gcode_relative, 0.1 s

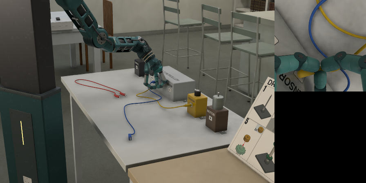R 524 -224 891, 15 -12 -98, 13 99 -10, 4, tips 0 -10 135, 9 5 136, -10 6 136. Base. Camera -1144 -1068 1538, 82 47 -34, 50 -87 0

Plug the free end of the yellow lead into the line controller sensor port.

G91 G1 X-3.9 Y3.1 Z-1.0 A0.0 B0.0 C0.0 S1.6
